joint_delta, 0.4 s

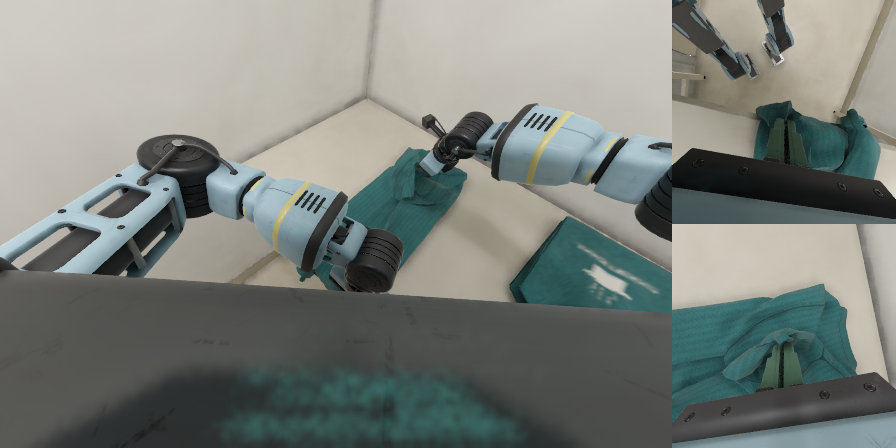R joints 104 35 -107 76 -109 46 1, 664 -222 892, 48 11 -87, 71 -64 31, 3. L joints 96 4 -105 113 78 -86 -110, 261 -17 859, -7 13 -99, 67 74 5, 3. Torso joints 467. Base. Camera 142 5 1372, 53 4 -85, 7 -100 0

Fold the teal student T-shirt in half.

R545566484601475560534502 L497476506496506492519501 B500500500
